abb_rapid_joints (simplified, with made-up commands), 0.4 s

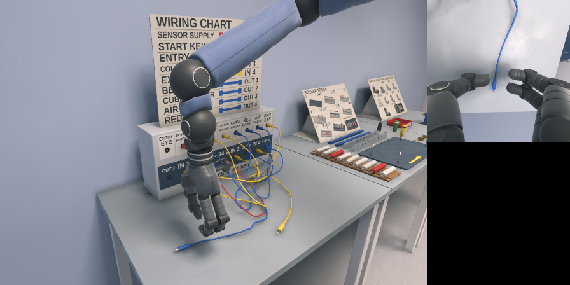R joints 81 26 -113 104 -66 -14 8, 646 -74 69, -1 -1 -100, -93 37 0, 32, tips 0 -28 158, 15 27 160, -15 26 160. Torso joints 849. Base. Camera 294 329 493, 58 -74 -36, -79 -61 -1
MoveAbsJ [80.8,26.1,-112.9,103.8,-66.3,-14.4,8.4], v10, fine, tool0;
g_MoveTo 31.9;
Set_thumb [0.0,-28.0,158.4];
Set_index [15.2,26.6,160.1];
Set_middle [-15.2,26.3,160.0];
Set_torso [848.7];
Set_base [0.0,0.0,0.0];

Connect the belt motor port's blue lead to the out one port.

MoveAbsJ [78.9,21.2,-111.6,97.0,-66.4,-13.7,10.4], v150, fine, tool0;
g_MoveTo 31.5;
Set_thumb [0.0,-27.6,158.4];
Set_index [15.2,26.2,160.0];
Set_middle [-15.2,26.4,159.9];
